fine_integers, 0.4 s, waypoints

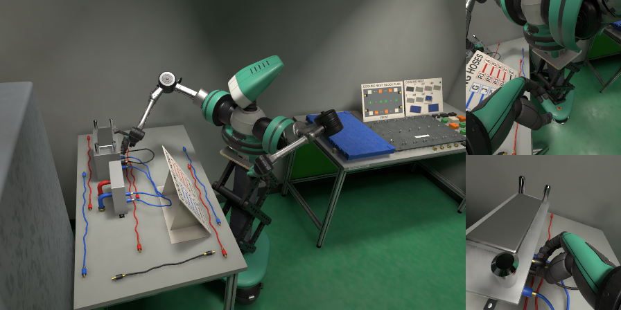R 425 -537 982, 27 -24 -93, -59 -81 4, 16, tips 13 28 124, 24 58 126, 6 61 125, -10 43 56, -22 42 51. L 254 291 1143, -35 20 -92, 32 94 9, 29, tips 15 -25 124, 24 -69 125, 7 -68 125, -10 -40 66, -21 -39 60. Base. Camera 1307 917 2093, -65 -51 -56, -65 76 8
42546,-53678,98212,28045,-8992,5025,1623,1257,2831,12429,2355,5804,12561,637,6104,12548,-1043,4330,5607,-2214,4227,5112,25376,29057,114281,-4283,-27138,-2097,2876,1522,-2489,12417,2413,-6884,12484,652,-6845,12532,-994,-4009,6617,-2120,-3892,5985,0,0,0

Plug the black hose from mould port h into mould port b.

41461,-53029,98012,26784,-12164,6239,2621,1413,2491,12423,2357,6637,12565,622,6611,12536,-1043,4180,5907,-2164,4077,5362,25373,29091,114288,-4284,-27139,-2095,2918,1517,-2466,12422,2425,-6856,12488,653,-6911,12536,-997,-4013,6633,-2104,-3952,5931,-28,-34,4
